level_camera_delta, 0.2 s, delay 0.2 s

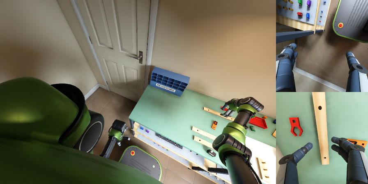R 722 718 344, 0 100 0, -47 0 -88, 49, tips 0 -34 145, 12 33 146, -12 32 146. L -134 873 189, 8 97 24, -31 26 -91, 126, tips 0 75 145, 12 -74 147, -12 -74 147. Base. Camera 1577, 0 79 61, 100 0 0

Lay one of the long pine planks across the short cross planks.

R501534495500499499501t500500500i500499500m500500500 L500500500
